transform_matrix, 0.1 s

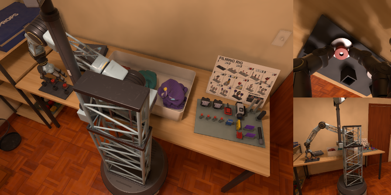R 201 773 48, 0 0 -100, 53 -85 0, 27, tips 0 -27 176, 30 98 175, 0 23 178, -30 95 176. Base. Camera -507 -310 1181, 57 22 -79, 36 -93 0
matrix: 0.846 0.533 0.003 0.201 0.533 -0.846 0.004 0.773 0.005 -0.002 -1.000 0.048; gripper: 0.027; thumb: 0.000 -0.027 0.176; index: 0.030 0.098 0.175; middle: 0.000 0.023 0.178; ring: -0.030 0.095 0.176
base: 0.000 0.000 0.000

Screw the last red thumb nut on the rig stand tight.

matrix: 0.846 0.534 0.002 0.201 0.534 -0.846 0.004 0.773 0.004 -0.002 -1.000 0.047; gripper: 0.040; thumb: 0.000 -0.032 0.176; index: 0.030 0.113 0.166; middle: 0.000 0.031 0.178; ring: -0.030 0.113 0.166
